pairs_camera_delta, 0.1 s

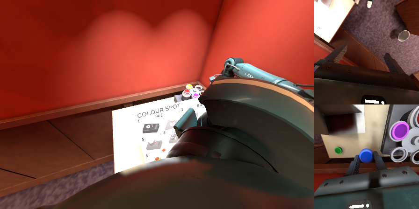R 348 -35 639, -10 76 64, -48 -60 64, 40. L -416 31 103, 0 72 70, -64 53 -55, 110. Base. Head -50 44. Camera 584, 0 -72 -70

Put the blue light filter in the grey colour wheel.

R: position x=-10 y=-43 z=+13 rotation rx=+0.0 ry=-0.4 rz=-0.3 grip=-39 | L: position x=+0 y=+0 z=+0 | base forward=+0 left=+0 turn_left=+0.0
